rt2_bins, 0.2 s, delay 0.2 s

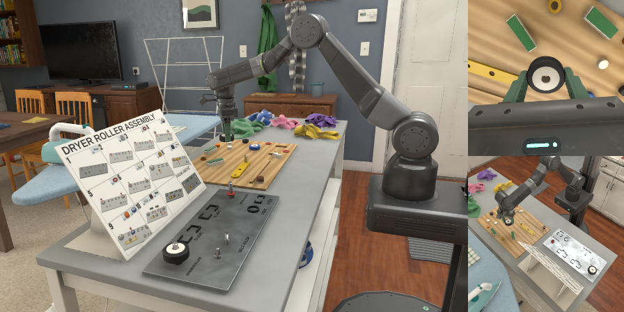R 704 -118 107, 1 0 -100, 49 -87 0, 56. Base. Camera 181 1100 484, 36 -88 -33, -93 -36 -4

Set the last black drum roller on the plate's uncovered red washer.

0 108 170 128 128 128 128 148 128 128 128
